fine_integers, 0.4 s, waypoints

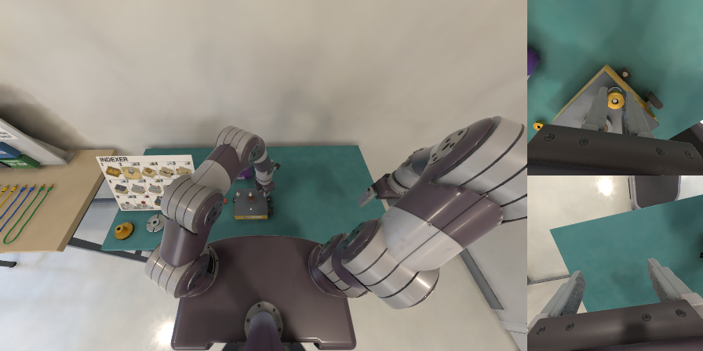R 267 -392 305, 0 0 -100, 0 100 0, 94. L 422 -6 87, 0 -1 -100, -80 -60 0, 24. Base. Head 0 57. Camera 13 -1 870, 54 0 -84, 0 -100 0
26674,-39238,30498,-13,31376,37,9400,42188,-565,8720,28019,-14110,120,2423,0,0,0,-16,9949

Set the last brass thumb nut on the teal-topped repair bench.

26624,-39280,30498,-13,31373,43,9400,42868,-1446,11261,26303,-17074,109,0,15,-16,-1,-16,9949
